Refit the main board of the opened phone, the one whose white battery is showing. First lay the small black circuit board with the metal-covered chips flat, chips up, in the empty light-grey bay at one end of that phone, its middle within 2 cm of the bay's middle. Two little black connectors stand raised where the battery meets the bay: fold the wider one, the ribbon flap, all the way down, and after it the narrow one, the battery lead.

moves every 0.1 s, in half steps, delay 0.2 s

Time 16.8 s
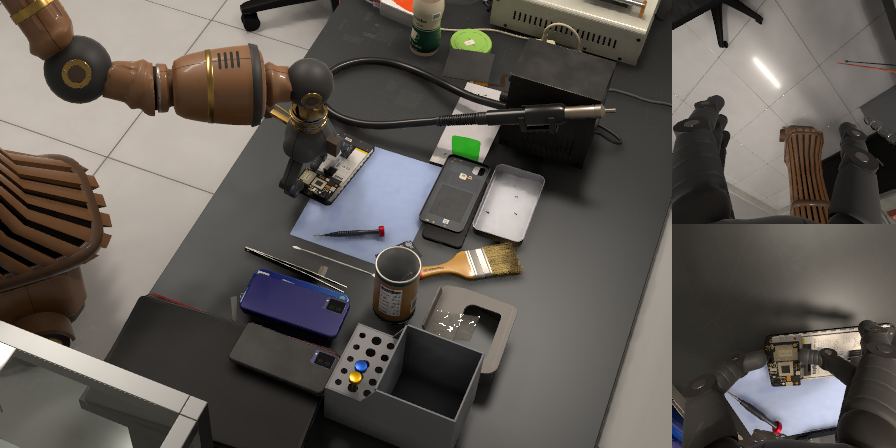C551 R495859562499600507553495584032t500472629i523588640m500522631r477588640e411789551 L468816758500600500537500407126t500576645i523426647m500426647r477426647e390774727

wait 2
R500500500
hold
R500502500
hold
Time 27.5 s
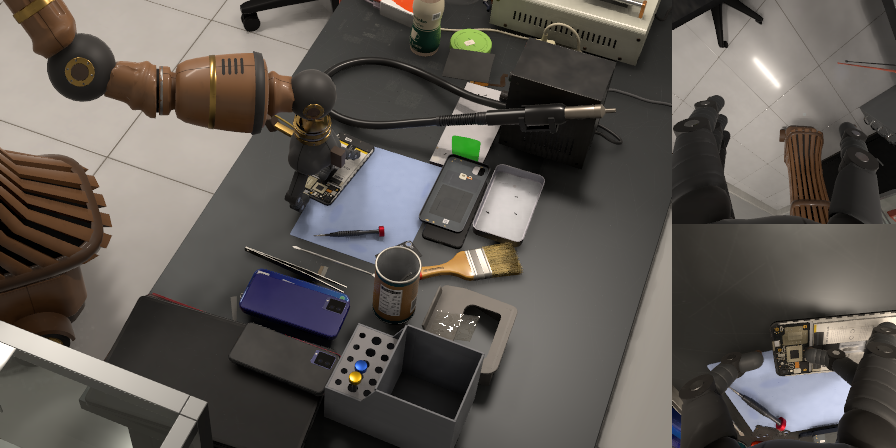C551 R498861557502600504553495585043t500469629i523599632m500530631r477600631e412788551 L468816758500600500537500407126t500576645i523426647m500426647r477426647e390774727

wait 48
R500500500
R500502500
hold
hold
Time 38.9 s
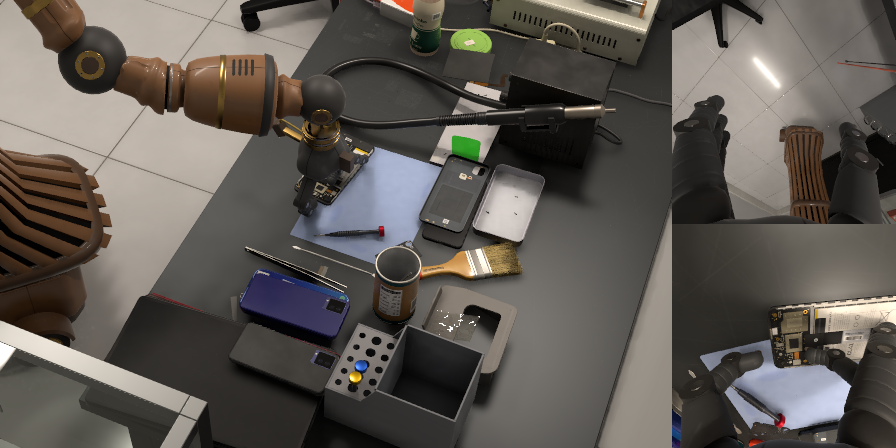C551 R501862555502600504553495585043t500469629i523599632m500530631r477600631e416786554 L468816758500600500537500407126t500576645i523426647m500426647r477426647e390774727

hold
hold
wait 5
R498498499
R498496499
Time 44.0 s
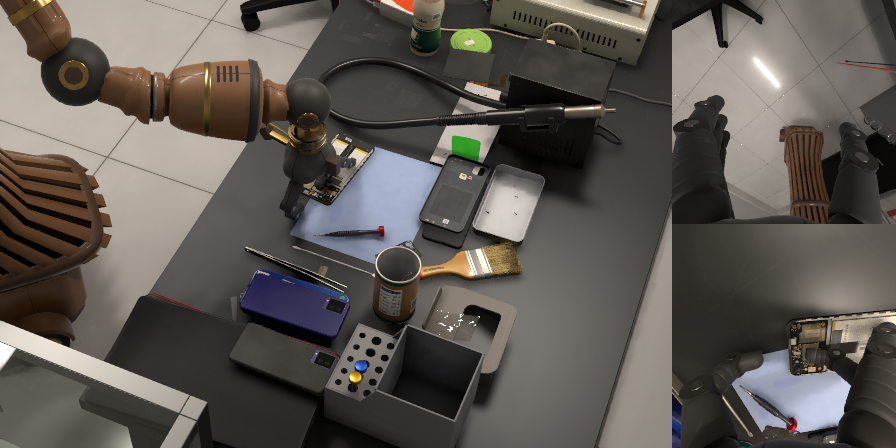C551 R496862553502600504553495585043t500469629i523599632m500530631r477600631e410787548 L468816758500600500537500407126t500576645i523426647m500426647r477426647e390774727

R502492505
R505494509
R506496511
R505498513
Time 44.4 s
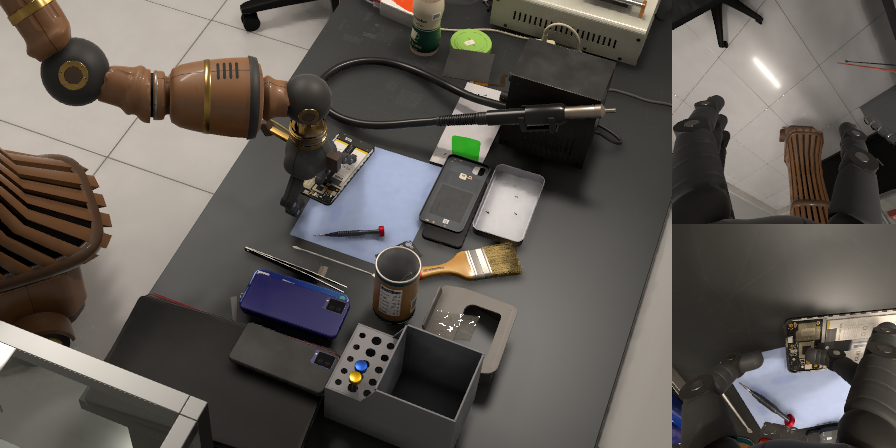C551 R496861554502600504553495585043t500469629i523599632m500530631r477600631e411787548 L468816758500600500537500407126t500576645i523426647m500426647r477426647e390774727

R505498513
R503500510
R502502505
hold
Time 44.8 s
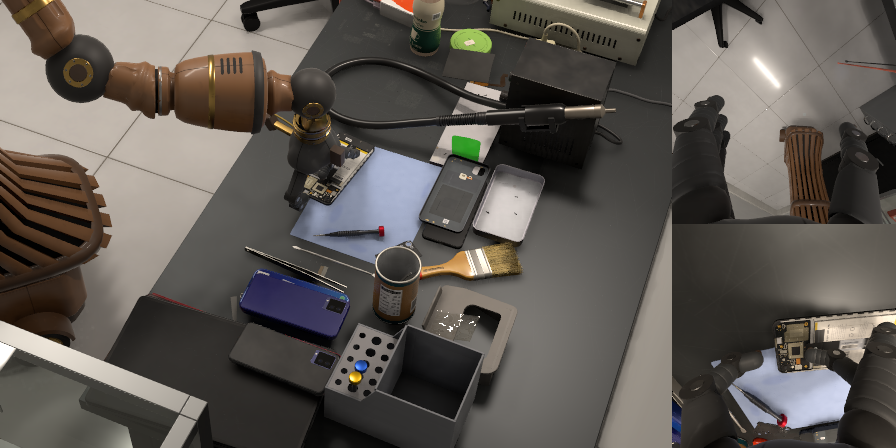C551 R498860557502600504553495585043t500469629i523599632m500530631r477600631e412788550 L468816758500600500537500407126t500576645i523426647m500426647r477426647e390774727

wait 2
R500500500
R500502500
R500504500
R500504500
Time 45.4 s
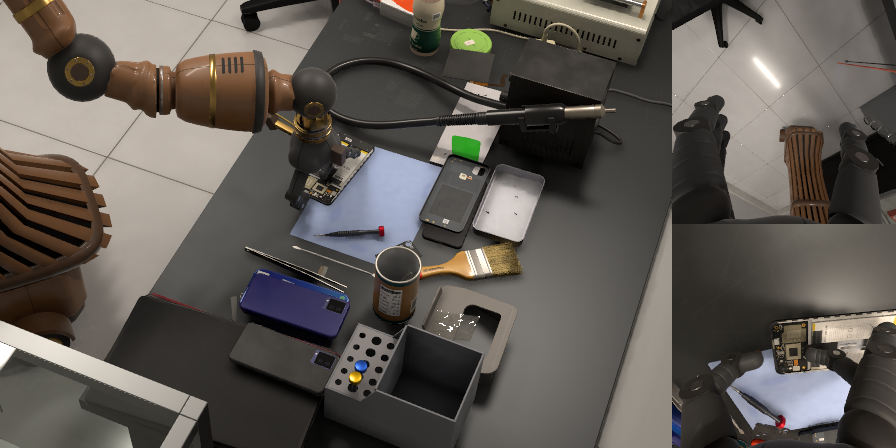C551 R498861557502600504553495585043t500469629i523599632m500530631r477600631e412788551 L468816758500600500537500407126t500576645i523426647m500426647r477426647e390774727

R500502500
R500502500
hold
R498502499
hold
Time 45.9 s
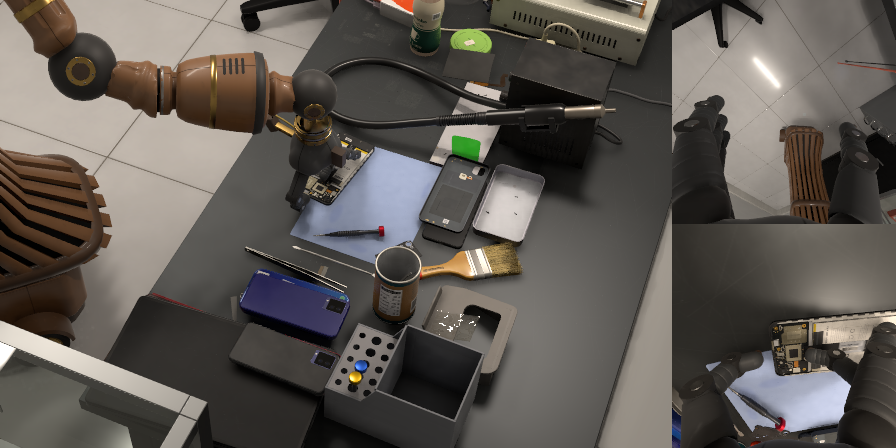C551 R498862557502600504553495585043t500469629i523599632m500530630r477600631e413788552 L468816758500600500537500407126t500576645i523426647m500426647r477426647e390774727

R498502499
hold
hold
hold
R500502500
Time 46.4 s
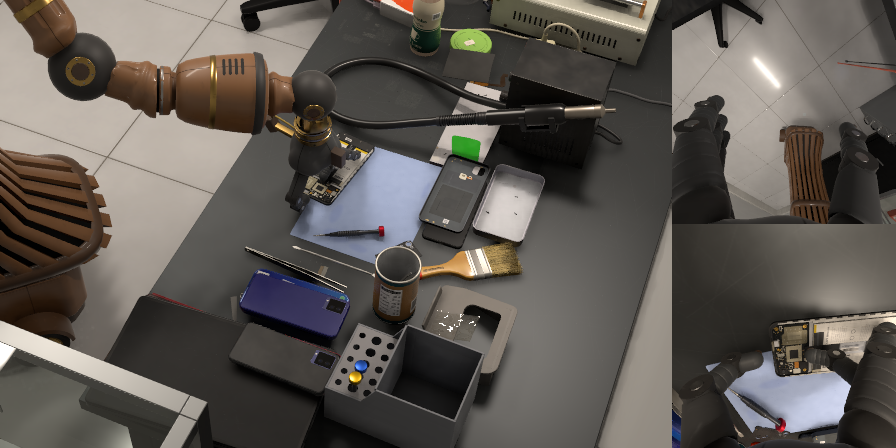C551 R498862557502600505553495585043t500469629i523599632m500530630r477600631e412788552 L468816758500600500537500407126t500576645i523426647m500426647r477426647e390774727

hold
Rm500500501
hold
R498504499
hold
R498504499500500500500
Rm500501502
hold
hold
Rm500502502
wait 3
R500500500
R500498500m500503503
R500496500
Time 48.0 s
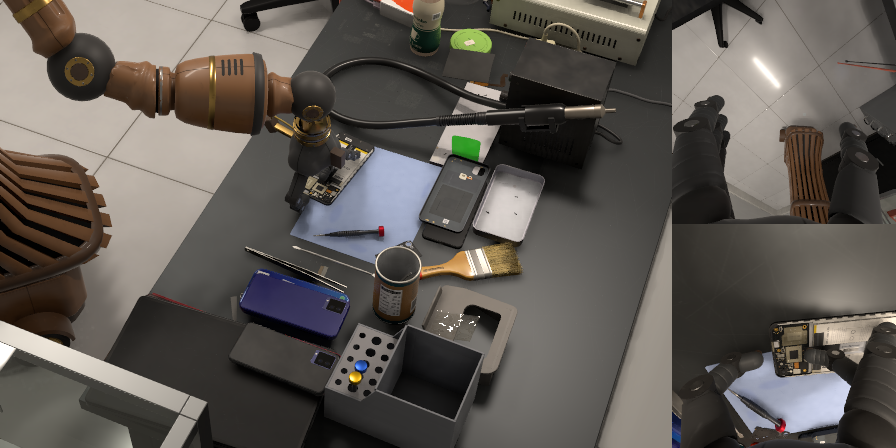C551 R498862557502600505553495585042t500469629i523599632m500529630r477600631e412788552 L468816758500600500537500407126t500576645i523426647m500426647r477426647e390774727

R500494500
R503494499m500502501
R506494496m500500499
R509494495m500499498
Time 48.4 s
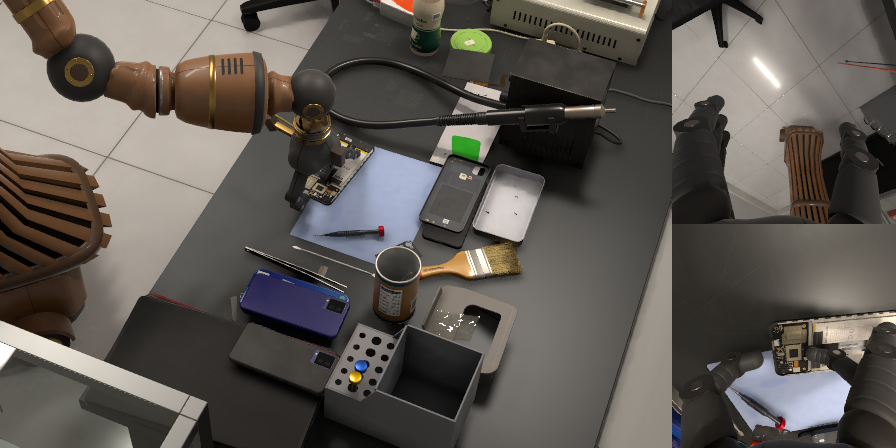C551 R498861557502600505553495585045t500469629i523599632m500531633r477600631e412788551 L468816758500600500537500407126t500576645i523426647m500426647r477426647e390774727

R509496493m500498498
R509498493
R509500493
R506500496
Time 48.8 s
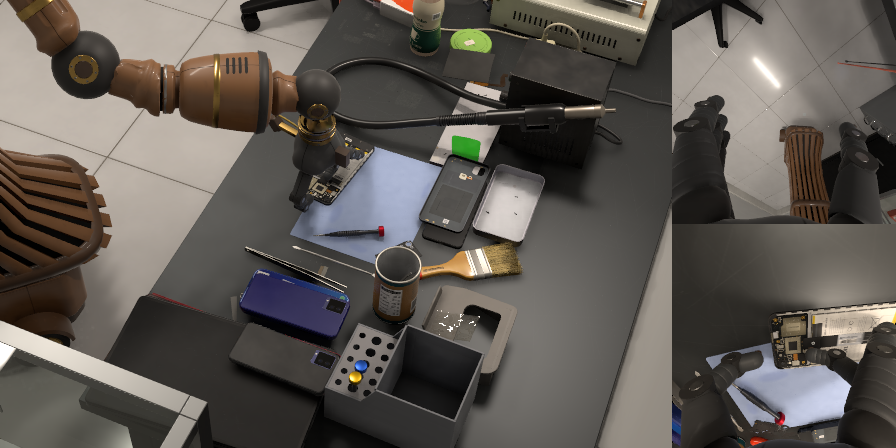C551 R500860556502600505553495585044t500469629i523599632m500530631r477600631e414787552 L468816758500600500537500407126t500576645i523426647m500426647r477426647e390774727

R503502497
hold
hold
hold
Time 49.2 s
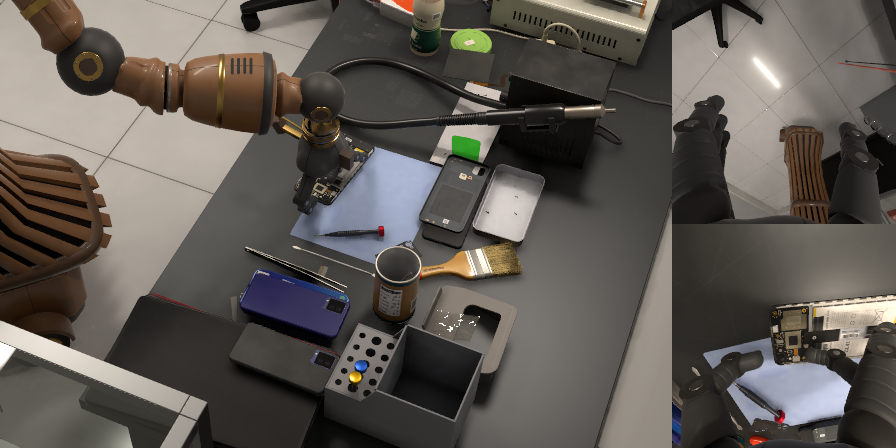C551 R501861555502600505553495585043t500469629i523599632m500530631r477600631e416786553 L468816758500600500537500407126t500576645i523426647m500426647r477426647e390774727

R500502500
R500504500
hold
R499502502
R499504502
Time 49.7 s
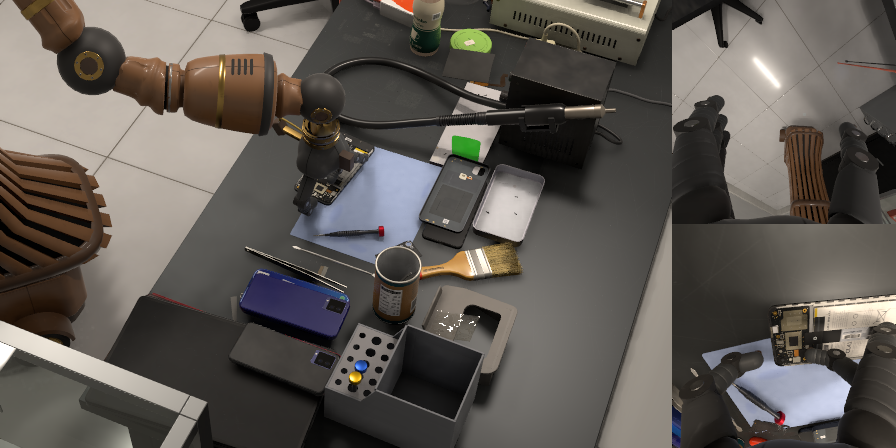C551 R501861555502600505553495585043t500469629i523599632m500530631r477600631e416786553 L468816758500600500537500407126t500576645i523426647m500426647r477426647e390774727

hold
R500502500
R498502499
R498502499
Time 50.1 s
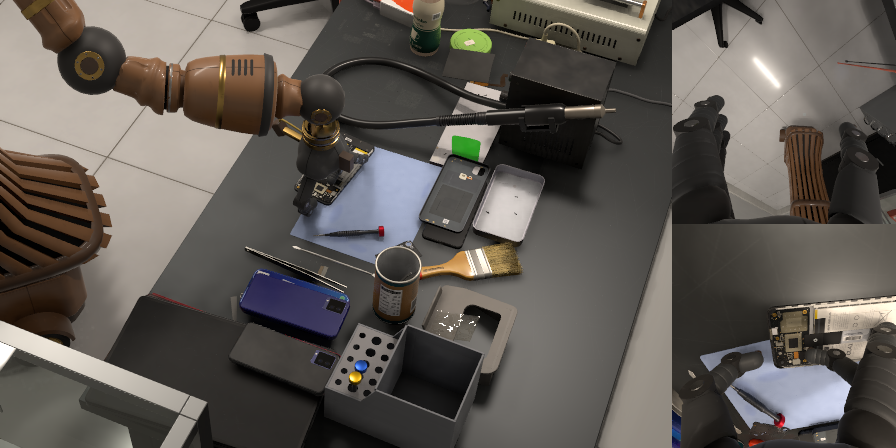C551 R501862555502600505553495585043t500469629i523599632m500530631r477600631e416786554 L468816758500600500537500407126t500576645i523426647m500426647r477426647e390774727

hold
R500504500
hold
hold
hold
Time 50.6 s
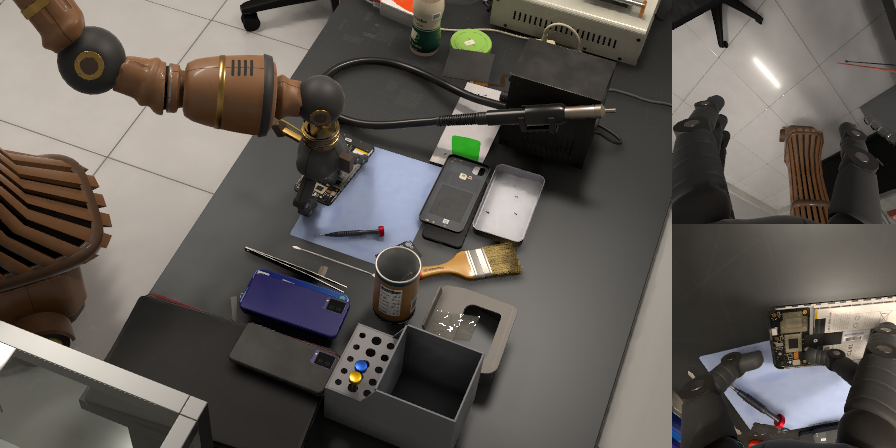C551 R501863555502600505553495585043t500469629i523599632m500529630r477600631e416786554 L468816758500600500537500407126t500576645i523426647m500426647r477426647e390774727

Rm500501502
hold
hold
Rm500502502
hold
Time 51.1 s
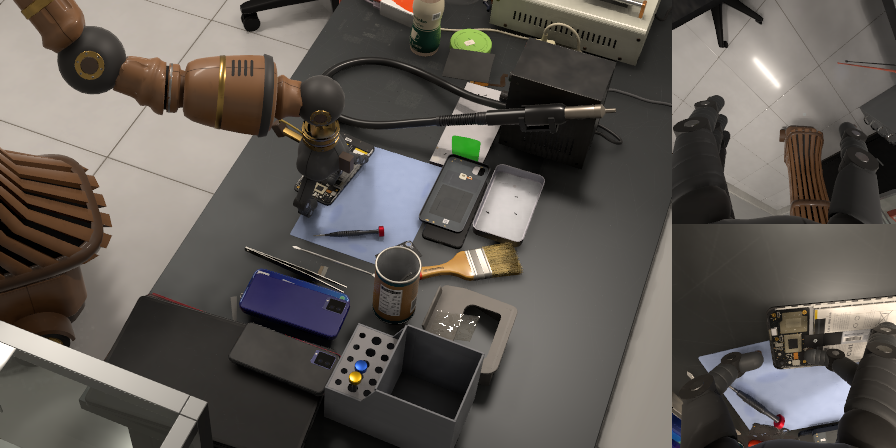C551 R501863555502600505552495585042t500469629i523599632m500529630r477600631e416786554 L468816758500600500537500407126t500576645i523426647m500426647r477426647e390774727

hold
hold
R500504500
Rm500503502
R500506500
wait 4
R498506499m500504502
hold
hold
hold
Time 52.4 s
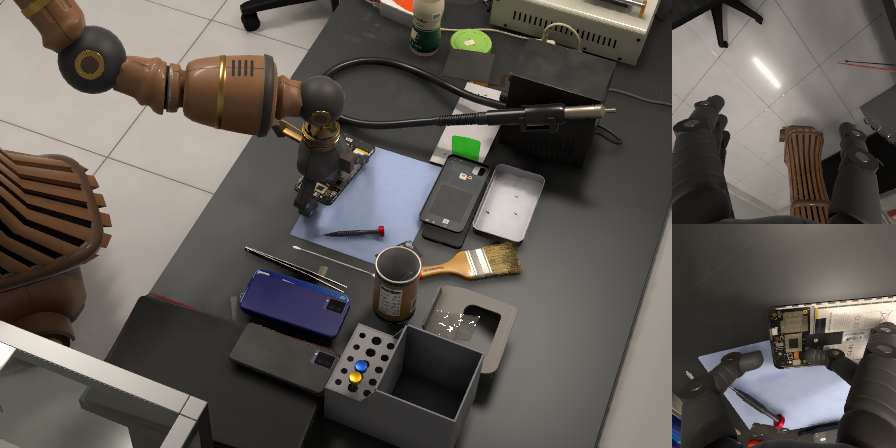C551 R502863555503600505552494585043t500469629i523599632m500529630r477600631e416786554 L468816758500600500537500407126t500576645i523426647m500426647r477426647e390774727

R500504500
R500502500
R497500501m500503503
R497496501
R499494502
R500492500
R502488501m500501500
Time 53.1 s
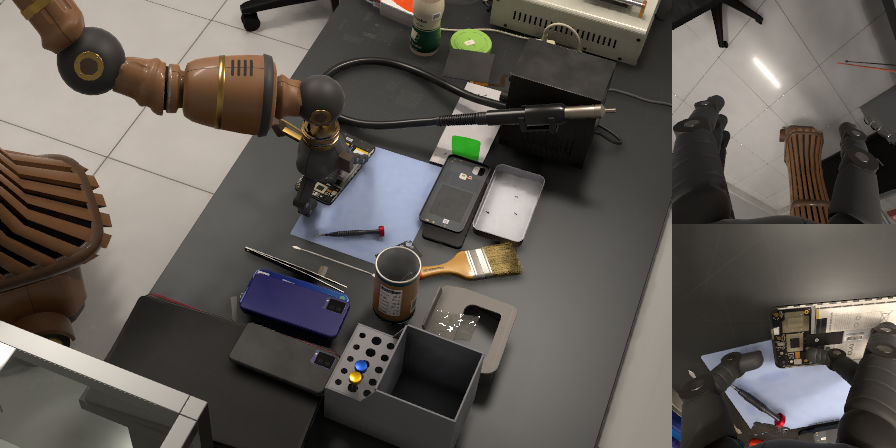C551 R501862555502600505553495585045t500469629i523599632m500531632r477600631e416786553 L468816758500600500537500407126t500576645i523426647m500426647r477426647e390774727

R500488500m500499498
R500488500m500498498
R498488499m500498498
R498490499i500503498
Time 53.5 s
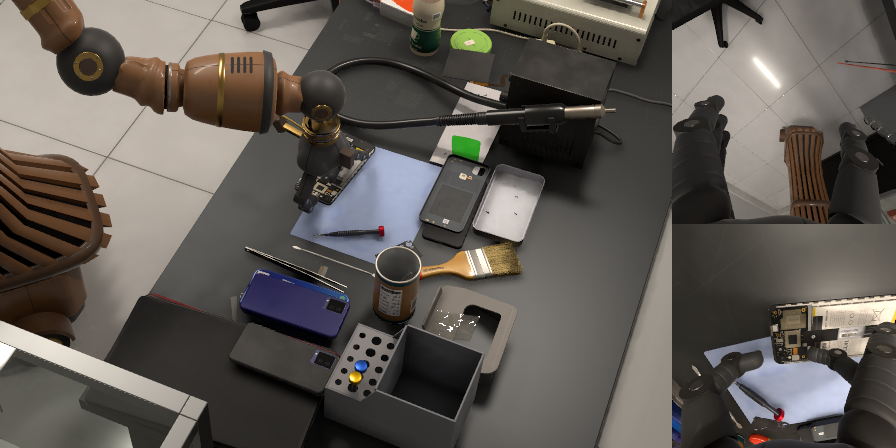C551 R501860555502600505553495585045t500469629i523599632m500531632r477600631e416786553 L468816758500600500537500407126t500576645i523426647m500426647r477426647e390774727

hold
R500498500i500504496
Ri500502498
hold
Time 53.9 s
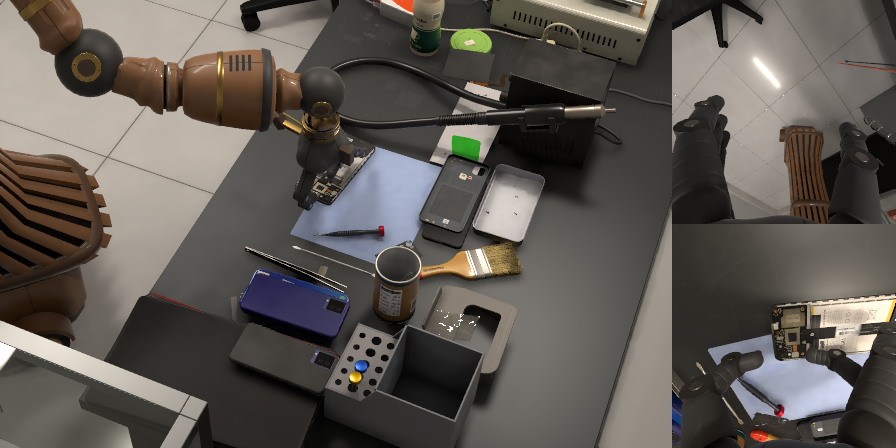C551 R501858555502600505553495585044t500469629i523601631m500530630r477600631e415786552 L468816758500600500537500407126t500576645i523426647m500426647r477426647e390774727

hold
R498490499t500495504m500508508
R498480499t500490512m500516516
R496474500t500476515m500523514
R490470503t500472512m500521508
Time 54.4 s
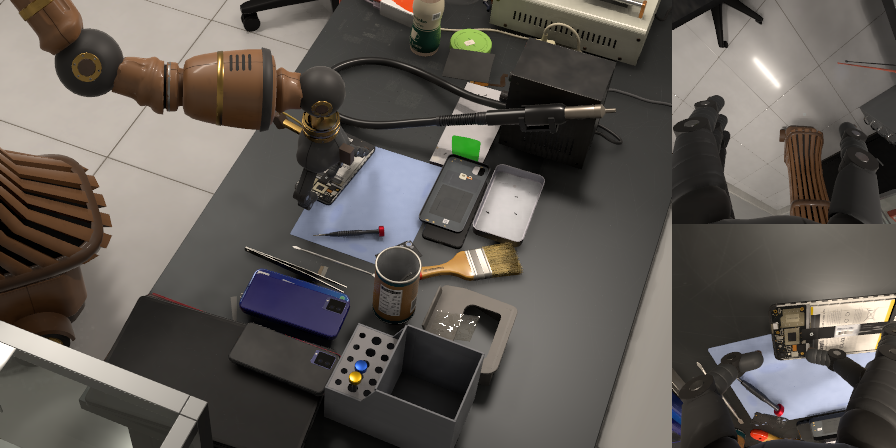C551 R501858556502600505553495585046t500468630i523602629m500531632r477600631e415786551 L468816758500600500537500407126t500576645i523426647m500426647r477426647e390774727

R490466503499500502500t500469506m500523503
R488466502t500476502m500518502
R486464503m500515500
R483462504t500492499
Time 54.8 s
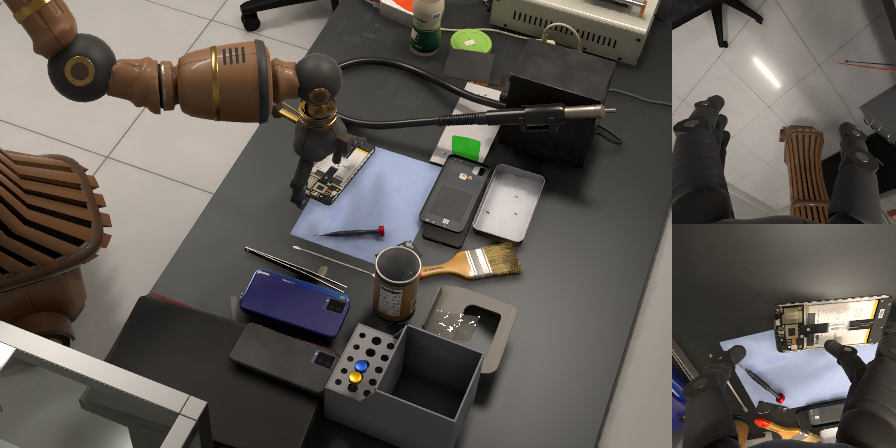C551 R500851556502600504553496585100t500441645i523602629m500559647r477600631e413785548 L468816758500600500537500407126t500576645i523426647m500426647r477426647e390774727

R482462501497500501500
R481464503
R481464503m500501500
R481464505
